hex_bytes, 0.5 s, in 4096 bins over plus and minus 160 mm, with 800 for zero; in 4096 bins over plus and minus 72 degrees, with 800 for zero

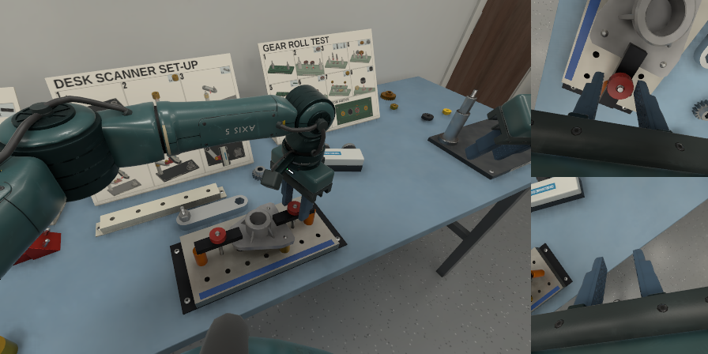R 357 248 334, 1 87 50, 100 0 -2, 34. L 60 391 343, -1 100 0, -61 -1 79, 38. Base. Camera 483, 0 67 74, 100 0 0

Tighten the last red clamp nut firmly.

800800800800800800B1780580180280180335DA68800800800
